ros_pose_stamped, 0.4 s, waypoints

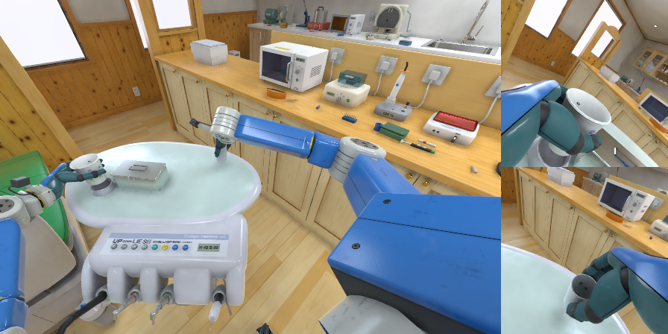R 691 -243 894, 30 24 -92, 63 -78 0, 35, tips 15 20 124, 21 70 125, 4 70 125. L 778 134 906, 12 -97 -21, -99 -12 0, 35, tips 15 -23 124, 21 -75 125, 4 -70 126. Base. Head -30 41. Camera 128 -43 1328, 65 -37 -66, -49 -87 0
right_pose: {position: {x: 0.6910, y: -0.2428, z: 0.8937}, orientation: {x: -0.926, y: -0.325, z: -0.184, w: 0.064}}
right_gripper: {position: 0.0346}
right_thumb: {thumb_x: 0.0154, thumb_y: 0.0201, thumb_z: 0.1245}
right_index: {index_x: 0.0210, index_y: 0.0696, index_z: 0.1255}
right_middle: {middle_x: 0.0039, middle_y: 0.0698, middle_z: 0.1252}
left_pose: {position: {x: 0.7782, y: 0.1343, z: 0.9059}, orientation: {x: 0.583, y: -0.515, z: 0.471, w: 0.416}}
left_gripper: {position: 0.0348}
left_thumb: {thumb_x: 0.0155, thumb_y: -0.0227, thumb_z: 0.1244}
left_index: {index_x: 0.0210, index_y: -0.0751, index_z: 0.1253}
left_middle: {middle_x: 0.0043, middle_y: -0.0700, middle_z: 0.1255}
base: {forward: 0.0000, left: 0.0000, turn_left: 0.000}
head: {pan: -0.518, tilt: 0.718}

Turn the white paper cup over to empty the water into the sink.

right_pose: {position: {x: 0.6451, y: -0.1892, z: 0.9381}, orientation: {x: -0.926, y: -0.324, z: -0.184, w: 0.063}}
right_gripper: {position: 0.0198}
right_thumb: {thumb_x: 0.0162, thumb_y: 0.0311, thumb_z: 0.1228}
right_index: {index_x: 0.0207, index_y: 0.0627, index_z: 0.1241}
right_middle: {middle_x: 0.0040, middle_y: 0.0662, middle_z: 0.1243}
left_pose: {position: {x: 0.7131, y: 0.1339, z: 0.9601}, orientation: {x: 0.631, y: -0.448, z: 0.517, w: 0.366}}
left_gripper: {position: 0.0180}
left_thumb: {thumb_x: 0.0158, thumb_y: -0.0279, thumb_z: 0.1237}
left_index: {index_x: 0.0210, index_y: -0.0734, index_z: 0.1252}
left_middle: {middle_x: 0.0044, middle_y: -0.0680, middle_z: 0.1246}
base: {forward: 0.0000, left: -0.0001, turn_left: 0.000}
